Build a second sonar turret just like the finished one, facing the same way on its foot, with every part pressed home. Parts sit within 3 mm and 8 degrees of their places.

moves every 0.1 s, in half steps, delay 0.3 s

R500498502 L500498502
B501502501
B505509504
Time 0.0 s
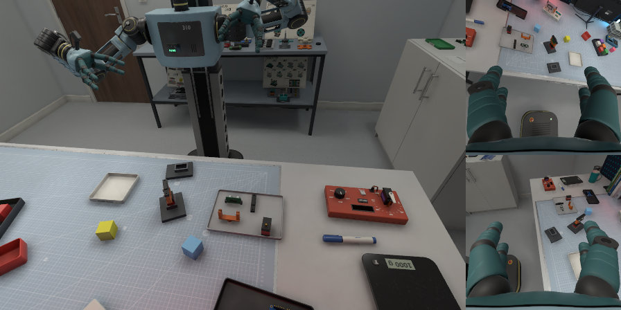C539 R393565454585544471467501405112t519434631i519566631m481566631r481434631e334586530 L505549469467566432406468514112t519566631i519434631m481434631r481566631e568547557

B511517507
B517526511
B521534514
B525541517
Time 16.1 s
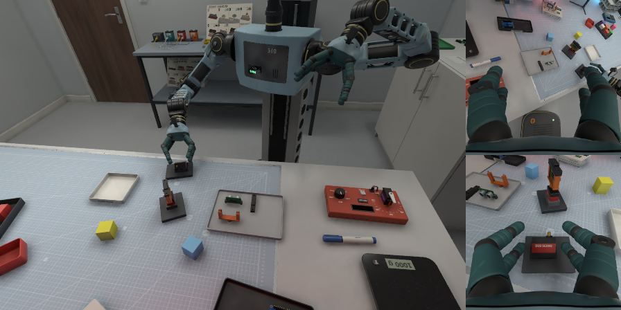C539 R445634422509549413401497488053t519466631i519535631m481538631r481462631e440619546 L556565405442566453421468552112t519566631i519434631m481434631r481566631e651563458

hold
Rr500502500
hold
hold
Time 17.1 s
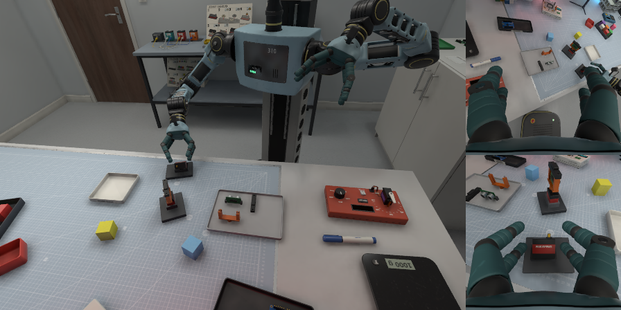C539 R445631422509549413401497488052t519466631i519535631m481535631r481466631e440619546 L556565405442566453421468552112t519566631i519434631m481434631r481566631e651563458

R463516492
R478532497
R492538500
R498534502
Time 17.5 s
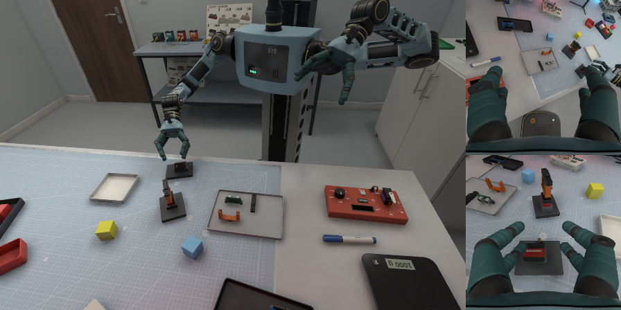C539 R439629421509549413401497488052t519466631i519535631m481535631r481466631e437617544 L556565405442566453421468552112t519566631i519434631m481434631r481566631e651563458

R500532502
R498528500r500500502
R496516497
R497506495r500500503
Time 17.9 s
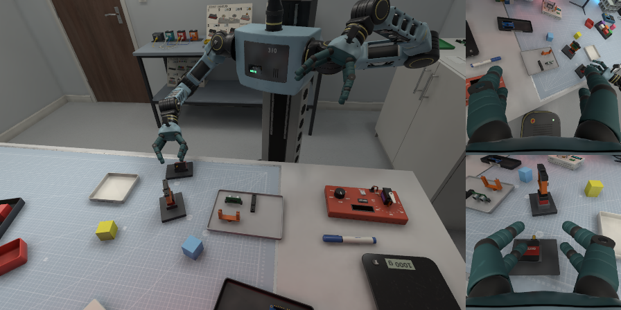C539 R438632421509548413401498488052t519466631i519535631m481535631r481467630e437617544 L557565405442566453421468553112t519566631i519434631m481434631r481566631e651563458

R497502495
Rr500499502
Rr500498502
Rr500498501
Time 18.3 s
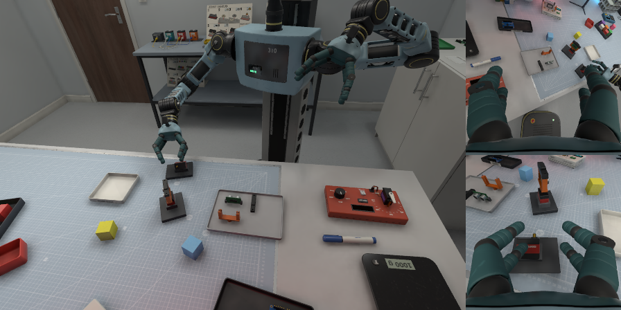C539 R438632422510548413401499488052t519466631i519535631m481535631r481467631e437616544 L556565405442566453421468553112t519566631i519434631m481434631r481566631e651563458

Rr500498500
Rr500498499
R501502496502502500500r500498498
R499492496507502497500r500499497
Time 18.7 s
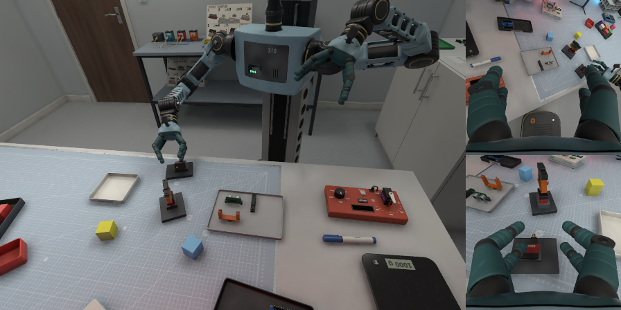C539 R437632421510549413401498488052t519466631i519535631m481535631r481466632e437616544 L556565405442566453421468553112t519566631i519434631m481434631r481566631e651563458

R501484494515502497500
R508478493529500500500r500500499
R515480495538500502500r500501501
R524486495546500506500r500501502
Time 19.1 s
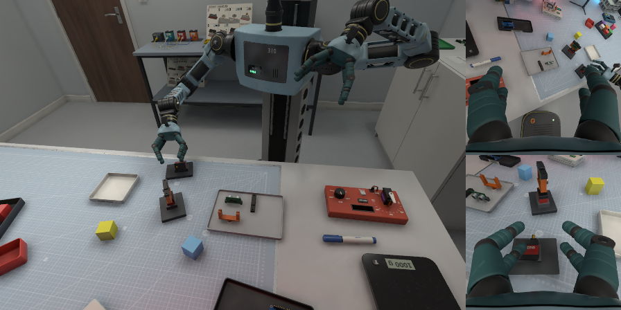C539 R437632421510550414401498488052t519466631i519535631m481535631r481465630e437616543 L556565405442566453421468552112t519566631i519434631m481434631r481566631e651563458

R528494494548500506500
R532498492548500506500
R529502490550500506500
R523506486550500506500
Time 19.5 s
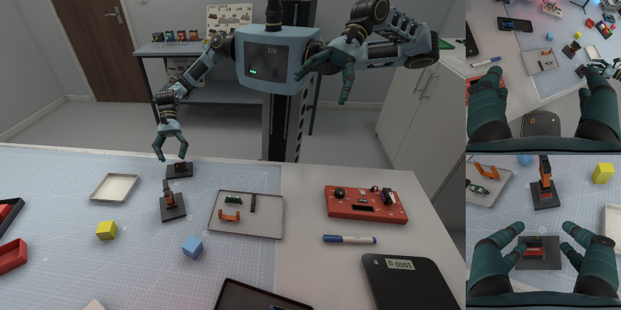C539 R440629419509567427401500488052t519466631i519535631m481535631r481465630e434613535 L556565405442566453421468552112t519566631i519434631m481434631r481566631e651563458

R517510485550500506500
R512518484550500506500
R506522483548500506500
R503526484548500506500
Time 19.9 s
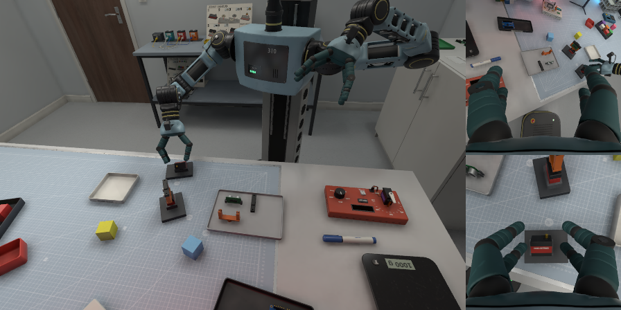C539 R444631418506585448401500488052t519466631i519535631m481535631r481466631e434608521 L556565405442566453421468552112t519566631i519434631m481434631r481566631e651563458

R503528486548500506500
R502528490548500506500
R501524494545500508500
R501518496542500507500
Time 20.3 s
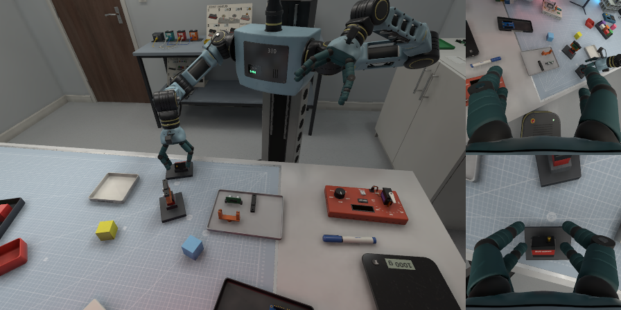C539 R445635415504596474401501488052t519466631i519535631m481535631r481466631e438602506 L556565405442566453421468552112t519566631i519434631m481434631r481566631e651563458

R500510498532500505500
R500504500520500504500
hold
hold
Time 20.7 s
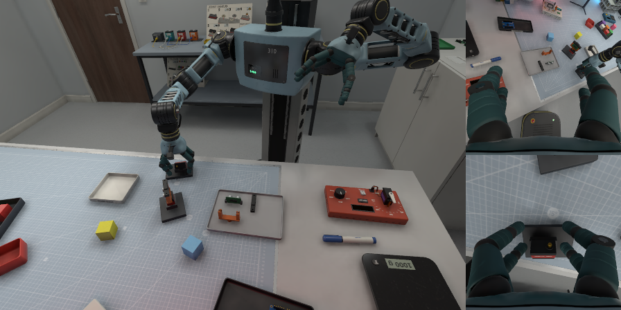C539 R445639414501600499401501488052t519466631i519535631m481535631r481466631e445594492 L556565405442566453421468552112t519566631i519434631m481434631r481566631e651563458

hold
hold
Rm500492500r500507500
Rm500491502r500509502
Rm500485498r500515498
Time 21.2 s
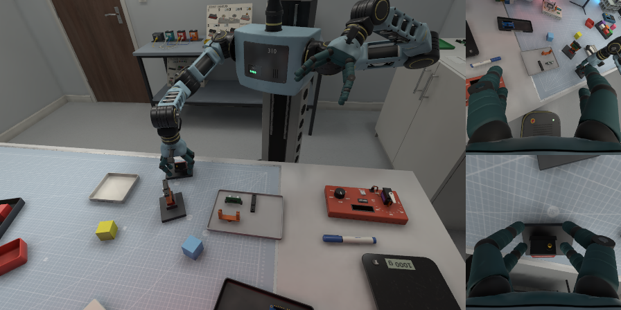C539 R445640414499600505401500488052t519466631i519535631m481535631r481466631e449591488 L556565405442566453421468552112t519566631i519434631m481434631r481566631e651563458

Rm500485498r500515498
Rm500483496r500517495
Rm500483495r500517495
hold
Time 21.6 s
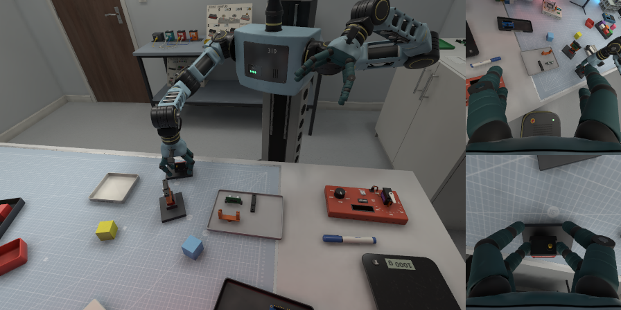C539 R445640414499600505401500488052t519466631i519535631m481527632r481473632e449591488 L556565405442566453421468552112t519566631i519434631m481434631r481566631e651563458

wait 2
R501488504498500500500
R501476504496500499500
R499470504484500497500e479514524
R499470506472502496500e466532544
R498474510462502494500
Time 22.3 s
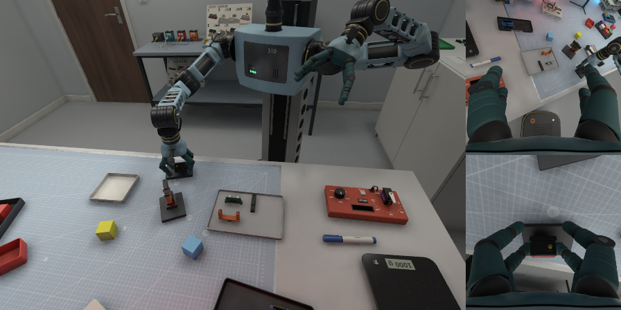C539 R445640414499600505401500488052t519466631i519535631m481525632r481474631e449591488 L556565405442566453421468552112t519566631i519434631m481434631r481566631e651563458

R498476512456500495500
R497480516454500494500
R499486516454500494500
R498490518454500494500
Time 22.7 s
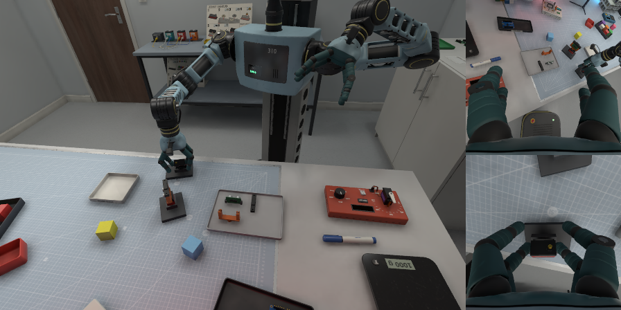C539 R446635414501600495401500488052t519466631i519535631m481525632r481474631e444595494 L556565405442566453421468552112t519566631i519434631m481434631r481566631e651563458

R500492518454500494500
R498494520455500492500
R498496520455500492500
R497496522454500494500
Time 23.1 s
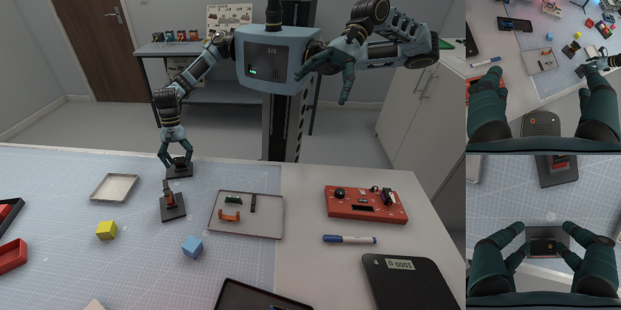C539 R445632416503594467401500489052t519466631i519535631m481525632r481474631e437603507 L556565405442566453421468553112t519566631i519434631m481434631r481566631e651563458

R498496520454500494500
R498496520454500494500
R500498518454498494500e511532586
R501498516456498495500
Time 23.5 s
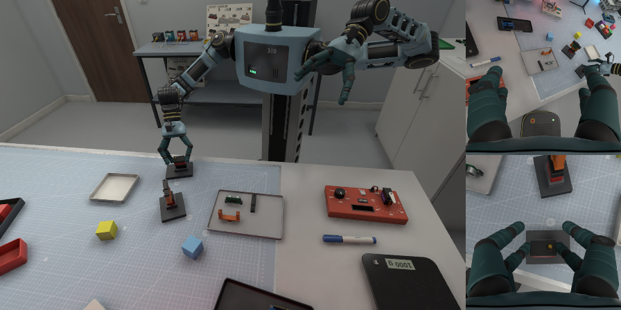C539 R445631418506582444401500489052t519466631i519535631m481525632r481474631e435609522 L556565405442566453421468553112t519566631i519434631m481434631r481566631e651563458

R499498514462500496500
R498498510474500497500
hold
hold
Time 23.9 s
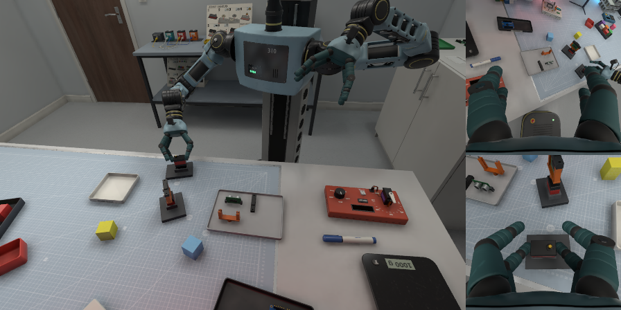C539 R445630420509565425401500488052t519466631i519535631m481525632r481474631e435614536 L556565405442566453421468553112t519566631i519434631m481434631r481566631e651563458

hold
hold
R502506498505500503500
R503510495509500504500
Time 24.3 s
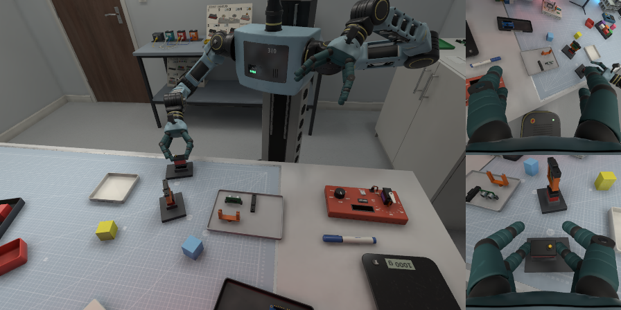C539 R445630421510556418401500488052t519466631i519535631m481525632r481474631e436616541 L556565405442566453421468552112t519566631i519434631m481434631r481566631e651563458

R503512495509500504500
R500510498
R502510500
R502508502
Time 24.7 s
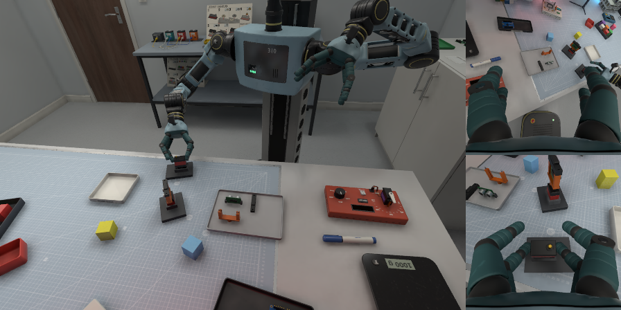C539 R445631420509559419401499488052t519466631i519535631m481525632r481474631e437616540 L556565405442566453421468552112t519566631i519434631m481434631r481566631e651563458

R502510502
R502512502
R502514502
R502516502
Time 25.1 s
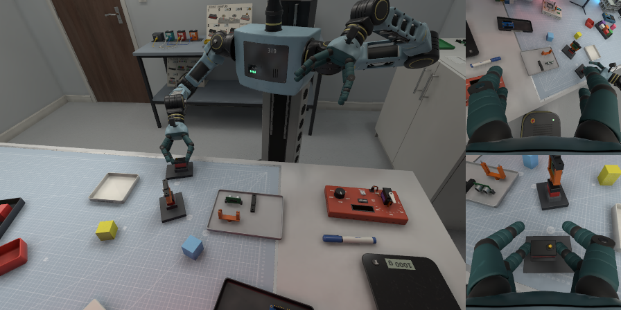C539 R445633420509560421401499488052t519466631i519535631m481525632r481474631e437616539 L556565405442566453421468552112t519566631i519434631m481434631r481566631e651563458

hold
hold
hold
Rm500507500r500494500
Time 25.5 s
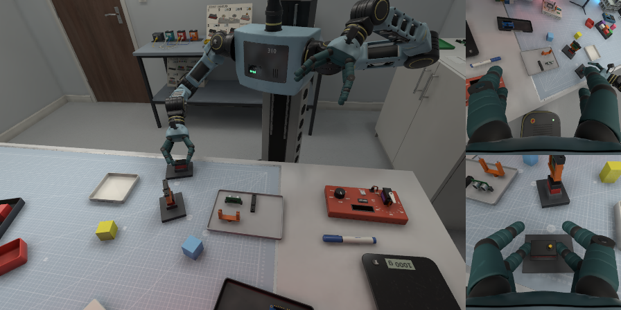C539 R445636420509560420401499488052t519466631i519535631m481525632r481475631e437617539 L556565405442566453421468552112t519566631i519434631m481434631r481566631e651563458

R500502502m500514500r500486500
Rm500514500r500485500
Rm500512499r500487499
Rm500501500r500498500
Rm500496500r500503500
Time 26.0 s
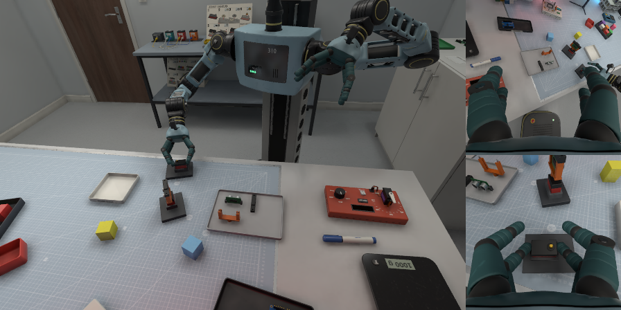C539 R445636420509560421401499488052t519466631i519535631m481530632r481471631e437617539 L556565405442566453421468552112t519566631i519434631m481434631r481566631e651563458

Rr500505500
hold
hold
hold
